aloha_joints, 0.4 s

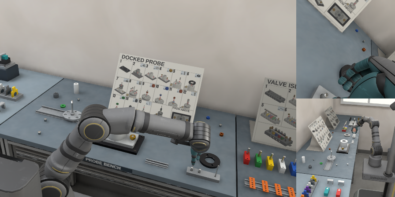R joints 68 22 -2 79 37 63 -73, 318 -422 921, 0 0 -100, 98 -18 0, 22, tips 13 22 105, 20 57 105, 6 57 105. Torso joints 388. Base. Camera -496 -399 1592, 86 19 -48, 26 -96 9
[1.194, 0.392, -0.035, 1.380, 0.641, 1.102, -1.266, 0.27, 0.013, 0.022, 0.105, 0.020, 0.057, 0.105, 0.006, 0.057, 0.105, 0.388, 0.000, 0.000, 0.000]

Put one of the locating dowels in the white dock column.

[1.195, 0.384, -0.028, 1.442, 0.653, 1.054, -1.308, 0.27, 0.013, 0.022, 0.105, 0.020, 0.056, 0.105, 0.006, 0.057, 0.105, 0.388, 0.000, 0.000, 0.000]
